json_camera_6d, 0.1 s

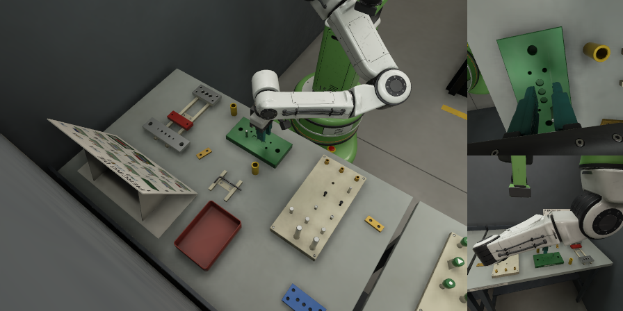R 103 -73 1096, 6 53 84, -62 68 -39, 23. Base. Camera 993, -6 -53 -85
{"arm": {"position": [0.103, -0.073, 1.096], "rotation": [0.786, 0.495, -0.370, -0.615, 0.685, -0.390], "gripper": 0.023}, "base": [0.000, 0.000, 0.000]}

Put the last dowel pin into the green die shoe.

{"arm": {"position": [0.147, -0.047, 1.076], "rotation": [0.785, 0.495, -0.371, -0.616, 0.686, -0.387], "gripper": 0.026}, "base": [0.000, 0.000, 0.000]}
